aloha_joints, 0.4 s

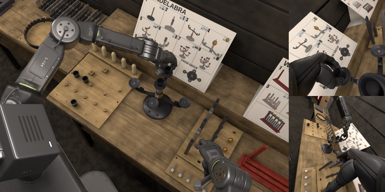R joints -40 118 44 110 130 -51 -35, 472 -226 324, 0 0 -100, 44 90 0, 81, tips 13 -10 103, 18 89 104, 3 89 105, -11 90 102, -24 88 86. L joints 106 32 -122 81 79 -43 50, 655 164 202, -2 1 -100, -99 14 2, 22, tips 13 -22 104, 20 -57 105, 5 -57 105, -8 -35 48, -18 -34 44. Torso joints 784. Base. Camera 188 -290 1190, 28 37 -89, 80 -59 1
[1.845, 0.561, -2.129, 1.411, 1.377, -0.744, 0.875, 0.28, 0.013, -0.022, 0.104, 0.020, -0.057, 0.105, 0.005, -0.057, 0.105, -0.008, -0.035, 0.048, -0.018, -0.034, 0.044, -0.697, 2.053, 0.764, 1.918, 2.268, -0.891, -0.605, 1.00, 0.013, -0.010, 0.103, 0.018, 0.089, 0.104, 0.003, 0.089, 0.105, -0.011, 0.090, 0.102, -0.024, 0.088, 0.086, 0.784, 0.000, 0.000, 0.000]

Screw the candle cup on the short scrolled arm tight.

[1.589, 0.574, -1.745, 1.024, 2.096, -0.935, -0.756, 0.09, 0.014, -0.045, 0.096, 0.018, -0.045, 0.102, 0.005, -0.044, 0.100, -0.009, -0.036, 0.047, -0.018, -0.034, 0.043, -0.699, 2.055, 0.764, 1.917, 2.268, -0.890, -0.605, 1.00, 0.013, -0.010, 0.103, 0.018, 0.089, 0.104, 0.003, 0.089, 0.105, -0.011, 0.090, 0.102, -0.024, 0.088, 0.086, 0.785, 0.000, 0.000, 0.000]
